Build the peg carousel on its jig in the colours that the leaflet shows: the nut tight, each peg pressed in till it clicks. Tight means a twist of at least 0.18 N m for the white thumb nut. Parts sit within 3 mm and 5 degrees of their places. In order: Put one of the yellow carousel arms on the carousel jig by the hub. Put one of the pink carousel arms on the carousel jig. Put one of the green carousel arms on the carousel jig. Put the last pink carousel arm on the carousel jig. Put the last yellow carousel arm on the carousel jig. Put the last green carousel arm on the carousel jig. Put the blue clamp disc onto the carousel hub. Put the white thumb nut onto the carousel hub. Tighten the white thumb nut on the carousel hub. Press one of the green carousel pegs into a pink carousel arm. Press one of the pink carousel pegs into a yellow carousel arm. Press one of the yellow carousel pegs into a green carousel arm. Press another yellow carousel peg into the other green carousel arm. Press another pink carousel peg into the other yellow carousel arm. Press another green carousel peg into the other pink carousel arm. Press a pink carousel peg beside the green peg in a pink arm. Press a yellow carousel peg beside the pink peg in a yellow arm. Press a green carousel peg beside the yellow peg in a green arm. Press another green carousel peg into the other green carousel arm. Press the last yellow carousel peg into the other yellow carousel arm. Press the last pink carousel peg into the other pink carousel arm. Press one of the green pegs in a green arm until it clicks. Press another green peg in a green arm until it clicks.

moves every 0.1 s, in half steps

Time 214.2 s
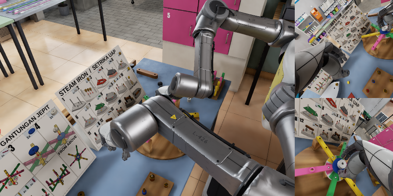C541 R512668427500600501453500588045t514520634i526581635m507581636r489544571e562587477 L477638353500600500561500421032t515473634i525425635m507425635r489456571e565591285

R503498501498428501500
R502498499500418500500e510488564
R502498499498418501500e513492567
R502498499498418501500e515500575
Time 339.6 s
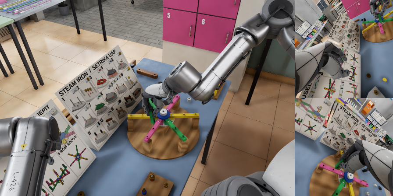C541 R501652407500600500419499559000t517543633i526563637m506553633r489546560e599570428 L427638351500600500507500400032t515473634i525425635m507425635r489456571e463590245

R504522498t500519492m501505502
R504514498t500519492
Rt499519492m501507503
R501500498t499519492
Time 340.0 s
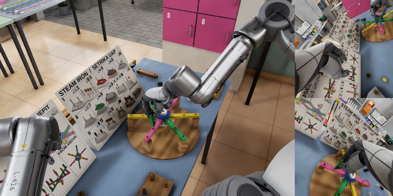C541 R501655407499600500419499559000t517543633i522564637m506552632r489546560e598573429 L428638351500600500507500400032t515473634i525425635m507425635r489456571e463590245

Rt499519492
Rt498519492
Rt498519492i499473488m501507504
R506498499500500503500t497519492
R507500498502498504500t497519492
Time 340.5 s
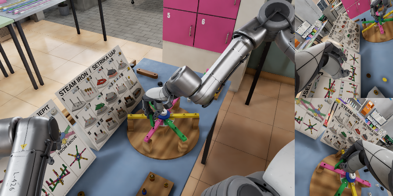C541 R501656407498600501419498558000t517543633i526563637m506554634r489546560e599573429 L427638351500600500507500400032t515473634i525425635m507425635r489456571e463590245

R507504498503498505500t497518492i496475488m501505502
R508504499505498509500t497518493i495475489
R508506499506496512500t497518492
R510506498507496513500t496519492
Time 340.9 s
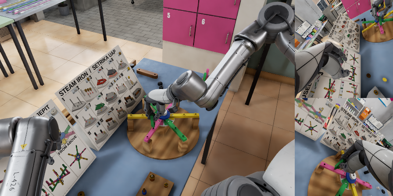C541 R502657406492600504418491556000t517542633i525563637m506554633r489546560e601576431 L427638351500600500507500400032t515473634i525425635m507425635r489456571e463590245

R510506498507496513500t496519492
R510506498504496511500t496520491i495474488
R508504496502498507500t496518492i496476489
R505502497502498504500t496518493
